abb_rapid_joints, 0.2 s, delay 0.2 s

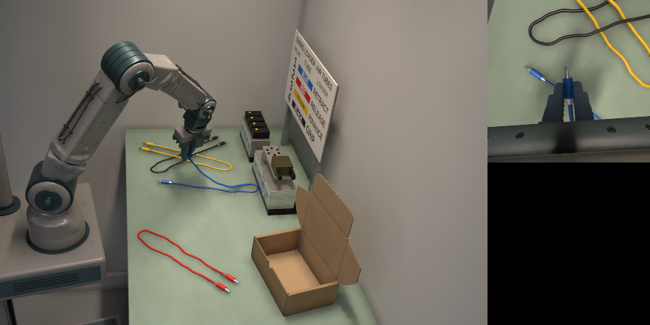R joints 13 26 39 112 -1 46 -85, 473 202 965, -9 25 -96, 95 32 0, 11. Torso joints 502. Base. Camera 66 -1159 1913, 34 76 -56, 93 -34 10
MoveAbsJ [12.8,26.1,39.0,111.6,-0.9,46.3,-84.9], vmax, fine, tool0;
g_MoveTo 11.5;
Set_torso [502.0];
Set_base [0.0,0.0,0.0];

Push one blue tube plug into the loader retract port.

MoveAbsJ [8.8,24.8,30.9,111.1,2.1,40.0,-63.8], vmax, fine, tool0;
g_MoveTo 0.0;
